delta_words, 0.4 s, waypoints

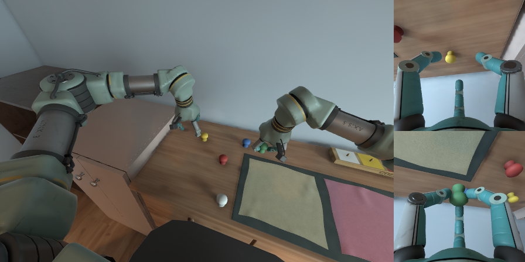R 251 418 405, 3 94 35, -82 -18 54, 31, tips 0 -24 144, 19 11 144, -20 12 144. L -23 412 512, 13 95 27, -99 13 2, 72, tips 0 42 147, 39 -22 147, -39 -23 147. Base. Head 20 40. Camera 1407, 0 65 76, 100 0 0

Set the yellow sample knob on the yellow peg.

R right 64 up 1 near 17 cw 6 close 15t500511495i487492493m514492493 L right 51 down 35 away 37 tipaway 1 ccw 6 tipright 2 close 16t500493500i492504500m508505500 B500500500 E499500
